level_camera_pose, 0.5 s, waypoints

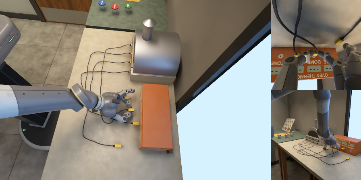R 25 688 236, 70 71 10, -6 -7 100, 10, tips 0 -19 175, 30 95 176, 0 14 177, -30 95 176. Camera 738, 8 89 45, 100 -9 0
R506672309570571510494493600010t500500500i500500500m500500500r500500500

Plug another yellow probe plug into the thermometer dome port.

R509672309570571508495494600000t500505498m500492497
